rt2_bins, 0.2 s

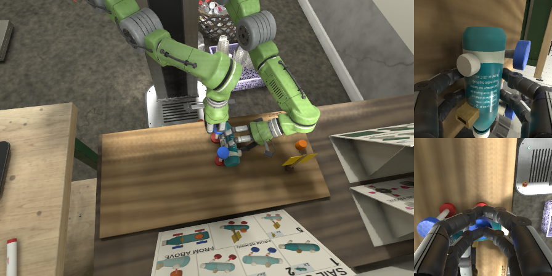R 487 97 122, 0 0 -100, -100 3 0, 0, tips 18 -5 146, 18 4 146, -18 5 146, -18 -5 146. L 538 152 62, -2 -83 -55, -1 -55 83, 46, tips 19 31 146, 18 -31 146, -18 -31 146, -18 31 146. Base. Camera 798 -10 740, -39 12 -91, 18 98 5

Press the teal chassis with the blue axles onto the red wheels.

0 133 128 141 128 128 128 255 128 128 128 128 128 128 128 128 128 128 128 128 128 128 128 128 128 128 192 128 128 128 128 128 128 128 128 128 128 127 128 128 128 128
